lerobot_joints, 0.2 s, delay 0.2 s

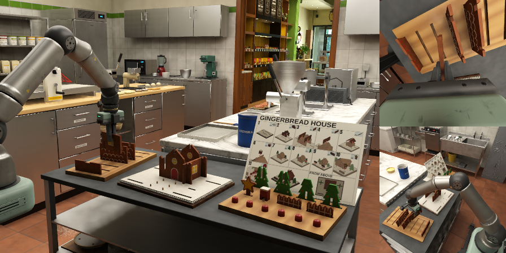R joints 5 41 15 87 -12 53 -65, 621 49 143, 0 0 -100, 98 -21 0, 7. Torso joints 580. Base. Camera -559 -1045 525, 84 50 -20, 51 -86 1
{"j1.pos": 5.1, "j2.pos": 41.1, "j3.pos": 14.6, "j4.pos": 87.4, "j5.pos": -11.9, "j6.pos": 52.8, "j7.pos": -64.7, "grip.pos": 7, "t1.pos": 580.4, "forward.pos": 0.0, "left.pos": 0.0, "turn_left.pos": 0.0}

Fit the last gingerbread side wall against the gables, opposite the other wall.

{"j1.pos": 8.3, "j2.pos": 38.2, "j3.pos": 11.0, "j4.pos": 83.8, "j5.pos": -7.6, "j6.pos": 58.8, "j7.pos": -56.0, "grip.pos": 0, "t1.pos": 580.4, "forward.pos": 0.0, "left.pos": -0.1, "turn_left.pos": 0.0}
